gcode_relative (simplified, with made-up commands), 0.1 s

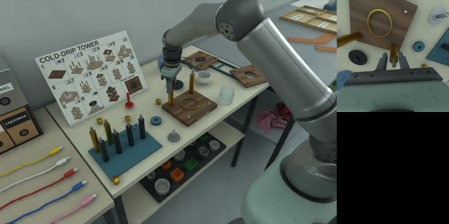R 632 22 112, 1 0 -100, -42 91 0, 31. Base. Camera 30 561 690, 57 -49 -66, -65 -76 1

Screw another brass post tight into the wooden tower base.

G91 G1 X-0.4 Y0.2 Z-0.5 A0.0 B0.0 C1.7 S31.2
